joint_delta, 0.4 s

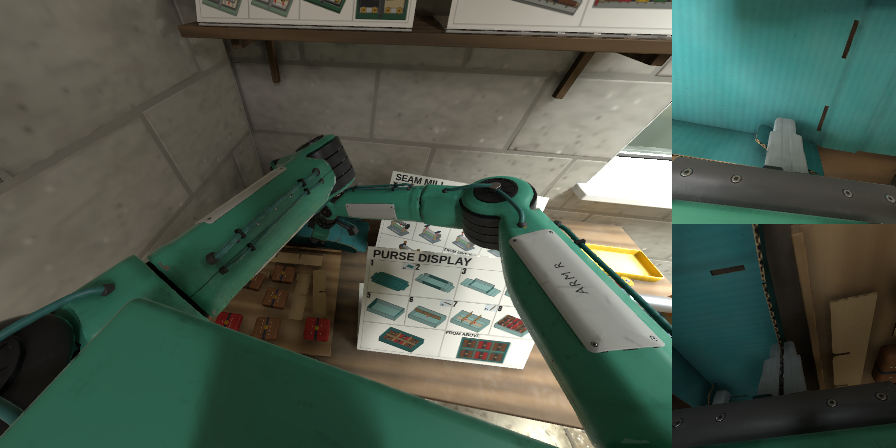R joints 85 -11 -117 65 102 -44 -24, 567 236 907, 2 34 -94, -99 -11 -6, 2. L joints 89 -17 124 69 77 57 139, 685 377 885, 0 0 -100, -14 99 0, 0. Torso joints 746. Base. Head 17 49. Camera 131 24 1535, 63 19 -75, 29 -96 0

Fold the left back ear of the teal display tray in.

R498499500497500500497498 L499503499497499501501500 B500500500 E501500
